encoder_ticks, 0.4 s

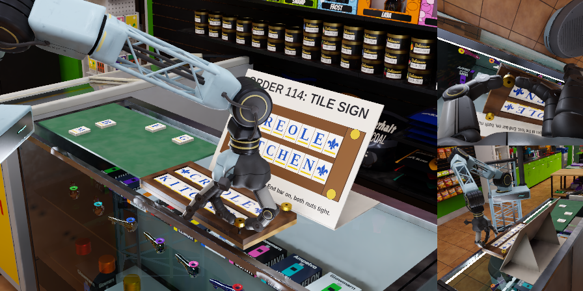R joints 47 57 55 88 -49 64 -137, 778 -177 49, -4 1 -100, -91 40 4, 20, tips 0 -25 158, 30 111 168, 0 18 160, -30 112 167. Torso joints 580. Camera 817 -1238 678, -7 92 -39, 100 8 1
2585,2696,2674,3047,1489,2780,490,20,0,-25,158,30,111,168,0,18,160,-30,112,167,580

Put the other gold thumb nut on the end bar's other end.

2585,2697,2672,3051,1487,2776,492,6,0,-24,157,30,111,168,0,15,159,-30,111,167,580
